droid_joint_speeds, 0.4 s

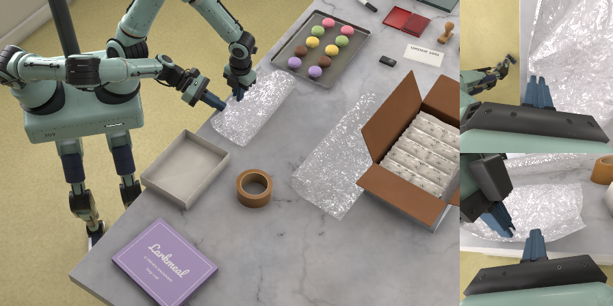R joints -50 75 39 101 39 -60 116, 151 438 931, 49 75 -45, 84 -54 0, 0. L joints 32 -1 -31 119 -9 45 -109, 116 501 930, -3 -3 -100, 77 64 -5, 4. Torso joints 337. Camera 1448 194 2392, -60 13 -79, 20 98 0

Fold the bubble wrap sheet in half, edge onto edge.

[0.00, 0.00, 0.00, 0.00, 0.00, 0.00, 0.00, 1.00, -0.02, -0.04, 0.03, 0.05, -0.06, -0.01, -0.01, 0.97, 0.000]
